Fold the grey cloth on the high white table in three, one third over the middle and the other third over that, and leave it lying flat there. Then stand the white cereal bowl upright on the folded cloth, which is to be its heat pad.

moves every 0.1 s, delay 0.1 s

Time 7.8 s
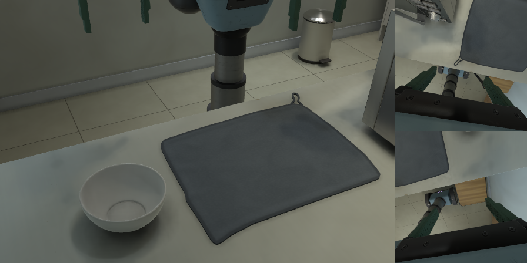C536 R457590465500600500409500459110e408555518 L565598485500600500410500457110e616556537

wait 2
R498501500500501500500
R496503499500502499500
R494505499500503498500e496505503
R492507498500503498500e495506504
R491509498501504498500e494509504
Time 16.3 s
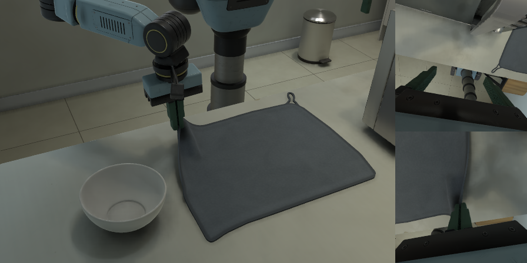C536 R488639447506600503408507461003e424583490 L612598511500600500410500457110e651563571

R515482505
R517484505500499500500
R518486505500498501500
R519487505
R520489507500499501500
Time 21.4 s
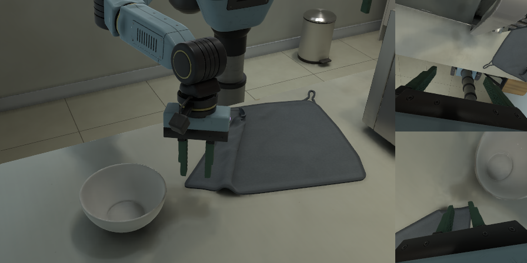C536 R497637404498599486401500514034e457582475 L612598511500600500410500457110e651562571

hold
R500500500
hold
R498504505501500499500
R496509512503500498500
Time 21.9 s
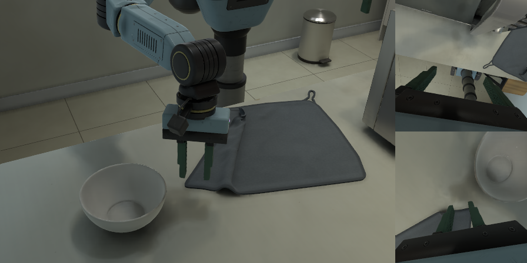C536 R496637404498599485401500514034e458582475 L612598511500600500410500457110e651562571

R493514519506500496500
R491518524508500495500
R492518522508500495500
R495516516506500496500
R497515508
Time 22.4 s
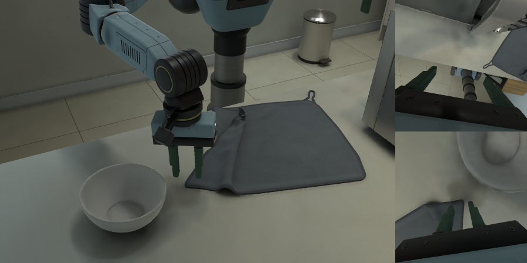C536 R493645414505600497401506515034e448586477 L612598511500600500410500457110e651562571

R499515504501500499500e497502501
R500514501
R500511500500500500491
R501507500
R505507500500499500487
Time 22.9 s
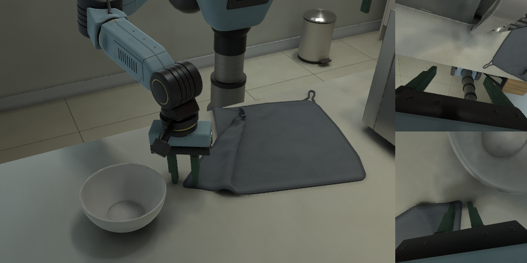C536 R491651416506600498401506515026e447588478 L612597511500600500410500457110e651562570

R508507499
R505507499501500500492
R504507500
R502507500501500500495
R504507500
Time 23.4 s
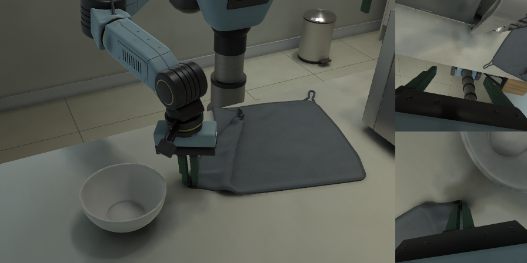C536 R495651415507600498401507514004e449588477 L612598511500600500410500457110e651562571

R504508500
hold
hold
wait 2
R503501500500499501500
R506493500
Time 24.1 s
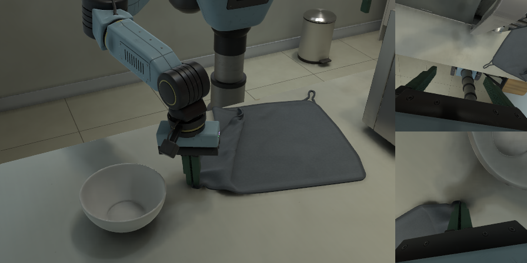C536 R496651415507600498401508514003e450588477 L612598511500600500410500457110e651562571

R511482500498498501500
R515474501497496501500
R518473502497496501500
R521475501497496501500
R523478501498496501500
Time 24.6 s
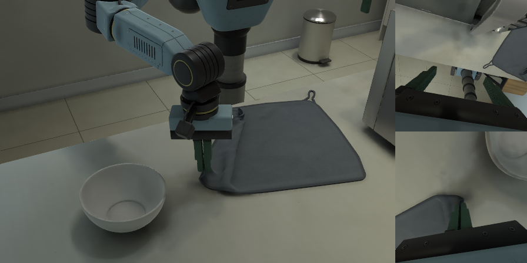C536 R502641416506600495401506509003e452584476 L612597511500600500410500457110e651562571

R525480502497495500500
R527483502497495500500
R528485502497495501500
R530488501496495501500
R531491501496495501500
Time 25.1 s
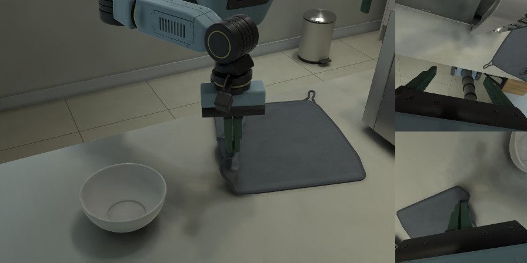C536 R516631416505599490400505500002e461579474 L612598511500600500410500457110e651562571

R531497501496495501500
R531503500496494501500
R530511498496493501500
R528516497495494501500
R526519497496495500500
